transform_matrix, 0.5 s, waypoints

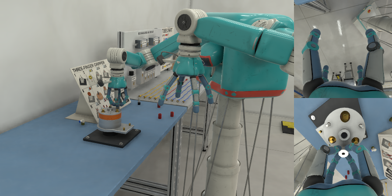R 455 -168 145, -2 1 -100, -29 -96 0, 17, tips 0 -14 123, 16 0 123, 0 16 122, -15 0 122. L 337 365 305, 0 0 -100, 0 -100 0, 126, tips 0 73 123, 73 0 123, 0 -73 123, -73 0 123. Base. Camera 637 1144 536, -22 -94 -26, -97 22 3
right matrix: 0.958 -0.285 -0.023 0.455 -0.285 -0.959 0.006 -0.168 -0.024 0.001 -1.000 0.145; gripper: 0.017; thumb: 0.000 -0.014 0.123; index: 0.016 0.000 0.123; middle: 0.000 0.016 0.122; ring: -0.015 0.000 0.122
left matrix: 1.000 0.000 -0.001 0.337 0.000 -1.000 -0.001 0.365 -0.001 0.001 -1.000 0.305; gripper: 0.126; thumb: 0.000 0.073 0.123; index: 0.073 0.000 0.123; middle: 0.000 -0.073 0.123; ring: -0.073 0.000 0.123
base: 0.000 0.000 0.000

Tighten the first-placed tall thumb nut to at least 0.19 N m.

right matrix: 0.993 0.120 -0.018 0.457 0.120 -0.993 0.010 -0.168 -0.017 -0.012 -1.000 0.146; gripper: 0.031; thumb: 0.000 -0.023 0.122; index: 0.024 0.000 0.122; middle: 0.000 0.025 0.122; ring: -0.024 0.000 0.122
left matrix: 1.000 0.000 -0.002 0.337 0.000 -1.000 -0.001 0.365 -0.002 0.001 -1.000 0.304
